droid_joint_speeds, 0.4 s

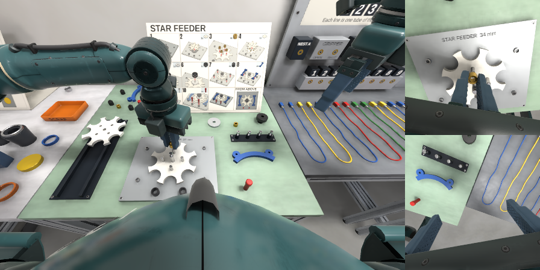R joints 107 63 -73 112 110 -115 20, 372 -284 207, 2 1 -100, 57 -82 0, 110. L joints 99 33 -89 121 100 -91 68, 348 85 71, 0 0 -100, -34 -94 0, 15. Torso joints 252. Base. Head 0 49. Camera 108 0 377, 66 0 -75, 0 -100 0

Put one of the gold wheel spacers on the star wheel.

[0.00, 0.00, 0.00, 0.00, 0.00, 0.00, 0.00, 0.00, -0.04, 0.00, -0.03, 0.01, -0.05, 0.03, 0.00, 0.93, 0.000, 0.000, 0.000, 0.000, 0.00, 0.00]
